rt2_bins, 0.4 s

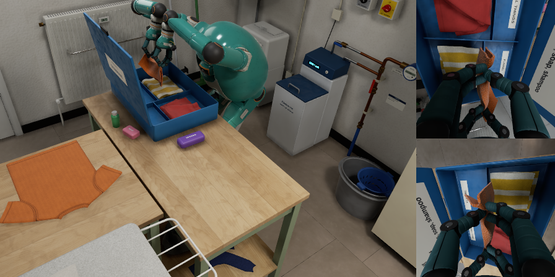R 468 -53 1006, 28 0 -96, -96 1 -28, 0, tips 0 -7 143, 12 7 144, -12 6 144. L 468 60 1009, 28 0 -96, 96 0 28, 0, tips 0 4 142, 12 -5 144, -12 -6 144. Base. Camera 1237 1537 1925, -45 -62 -64, -82 56 4

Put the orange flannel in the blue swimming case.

0 128 128 128 128 128 128 254 128 128 128 128 128 128 128 128 128 128 128 128 128 128 128 255 128 128 128 128 128 128 128 128 128 126 116 128
